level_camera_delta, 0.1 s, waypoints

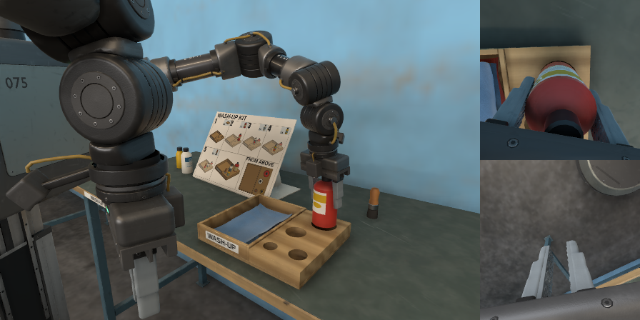R -105 223 263, 0 100 0, -50 0 87, 18. L 210 290 674, 14 99 9, 56 0 -83, 59. Base. Camera 401, 0 27 96, 100 2 0

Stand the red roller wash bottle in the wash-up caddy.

R499499500 L500508500500500501496 B500500500
